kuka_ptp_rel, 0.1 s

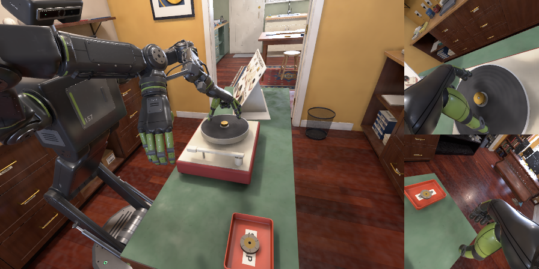R joints 129 20 -117 104 -82 100 -44, 456 -138 1073, 0 0 -100, 43 -90 0, 59, tips 15 9 124, 21 84 125, 4 84 125, -13 84 122, -27 83 111. L joints 97 48 -96 114 57 -89 92, 507 213 980, 0 0 -100, -90 -43 0, 96, tips 15 13 123, 24 -106 124, 6 -106 125, -10 -40 66, -21 -39 59. Torso joints 403. Base. Camera 691 -486 1377, -32 77 -55, 94 32 -9

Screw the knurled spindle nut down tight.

R: GRIP(59.6)
L: PTP_REL {A1 -0.32, A2 0.00, A3 -0.11, A4 0.08, A5 -0.34, A6 0.13, A7 0.22}
L: GRIP(81.2)
L: SET_thumb({thumb_x 0.0, thumb_y -8.6, thumb_z 0.9})
L: SET_index({index_x 0.0, index_y 6.0, index_z 0.4})
L: SET_middle({middle_x 0.0, middle_y 6.2, middle_z 0.0})
